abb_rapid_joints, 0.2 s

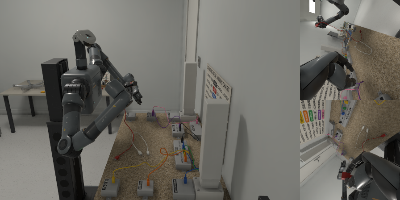R joints 0 45 27 128 -60 91 -48, 348 -164 444, 5 97 24, 11 24 -96, 7, tips 16 29 123, 25 59 125, 6 45 64, -14 43 56. L joints 58 130 -110 134 2 34 10, 371 320 179, 55 -11 -83, -3 99 -15, 10, tips 17 -28 124, 25 -65 125, 6 -44 75, -13 -40 66. Torso joints 645. Base. Camera 497 -1399 808, -3 94 -34, 100 3 0
T_ROB_R: MoveAbsJ [0.2,45.3,27.0,128.1,-60.4,90.9,-48.1], vmax, fine, tool0;
T_ROB_R: g_MoveTo 6.6;
T_ROB_R: Set_thumb [16.3,29.1,123.4];
T_ROB_R: Set_index [24.6,59.4,125.3];
T_ROB_R: Set_middle [5.6,45.0,63.6];
T_ROB_R: Set_ring [-13.5,42.5,56.3];
T_ROB_L: MoveAbsJ [58.5,130.0,-110.0,134.1,2.3,33.8,10.0], vmax, fine, tool0;
T_ROB_L: g_MoveTo 9.5;
T_ROB_L: Set_thumb [16.5,-28.4,123.6];
T_ROB_L: Set_index [25.1,-64.8,125.1];
T_ROB_L: Set_middle [5.6,-44.1,74.8];
T_ROB_L: Set_ring [-13.1,-40.2,66.3];
Set_torso [644.6];
Set_base [0.0,0.0,0.0];

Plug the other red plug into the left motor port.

T_ROB_R: MoveAbsJ [6.7,49.8,27.8,126.8,-56.9,89.6,-42.9], vmax, fine, tool0;
T_ROB_R: g_MoveTo 0.0;
T_ROB_R: Set_thumb [18.4,39.1,120.7];
T_ROB_R: Set_index [23.6,49.4,122.0];
T_ROB_R: Set_middle [5.6,45.0,63.5];
T_ROB_R: Set_ring [-13.4,42.4,56.4];
T_ROB_L: g_MoveTo 9.7;
T_ROB_L: Set_thumb [16.8,-28.7,122.9];
T_ROB_L: Set_index [25.0,-65.1,125.2];
T_ROB_L: Set_middle [5.6,-44.0,74.2];
T_ROB_L: Set_ring [-13.3,-40.4,65.7];
